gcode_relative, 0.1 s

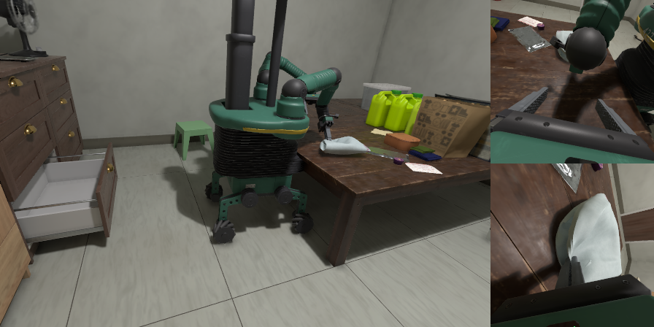R 419 -11 475, -7 -73 -68, -6 -68 73, 2. L 443 248 579, -7 -72 -69, -100 9 0, 110. Base. Camera -423 -1230 952, 24 87 -42, 97 -24 7

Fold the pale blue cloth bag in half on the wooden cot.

T1 G91 G1 X-0.1 Y-0.6 Z0.3 A0.0 B0.0 C0.0 S0.6
T2 G91 G1 X0.3 Y-0.6 Z-0.5
